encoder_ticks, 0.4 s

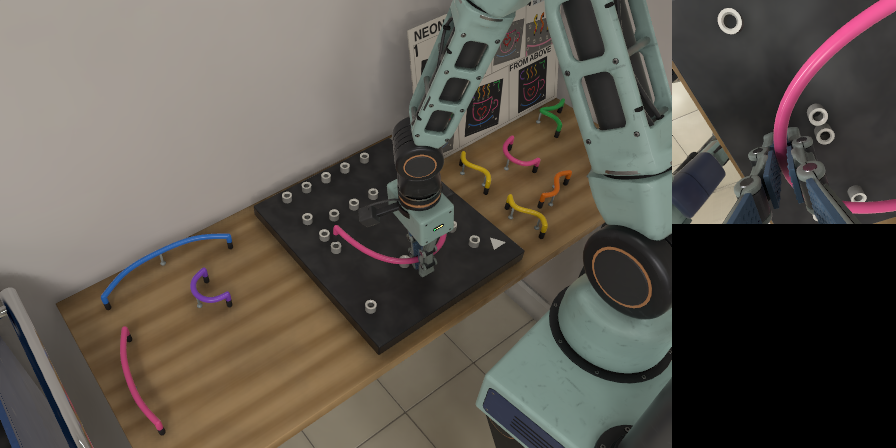R joints 9 31 13 137 -47 21 -28, 341 -27 832, -3 -15 -99, 97 -25 0, 7. Torso joints 378. Base. Camera -51 547 1695, 48 -46 -75, -69 -72 0
2155,2406,2193,3608,1510,2282,1726,7,378,0,0,2048

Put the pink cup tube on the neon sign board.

2089,2420,2154,3601,1487,2288,1797,0,378,0,0,2048
